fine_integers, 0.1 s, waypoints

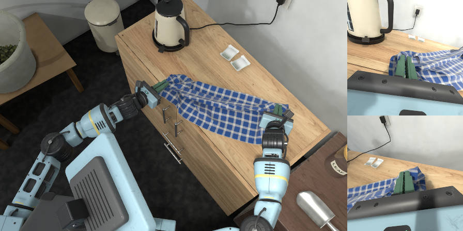R 684 -645 647, 88 -21 -43, -23 -97 0, 2. L 772 -180 593, 75 -63 -22, -64 -77 0, 4. Camera 121 -319 1767, 39 6 -92, 12 -99 -2
68445,-64492,64676,25417,-2928,15957,208,77190,-18018,59307,20397,-7453,16274,413

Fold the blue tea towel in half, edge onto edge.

66315,-64244,63030,25809,-2906,15296,0,76699,-17671,56577,21216,-7297,15872,0
